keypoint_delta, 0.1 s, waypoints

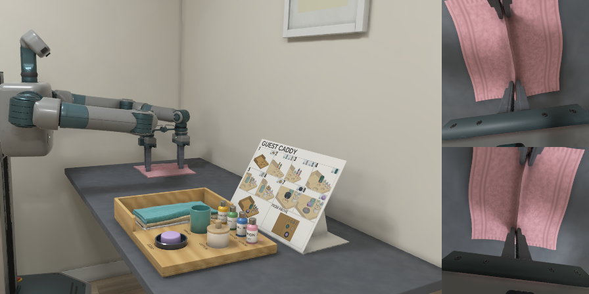R -350 508 2081, 0 100 1, 46 0 -89, 4. L -195 508 2162, 0 100 0, -46 0 89, 7. Base. Camera 1324, 1 18 98, 100 -3 0

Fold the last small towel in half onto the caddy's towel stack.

R500490501502501494498500502 L500490499498500506502501498 B500501500
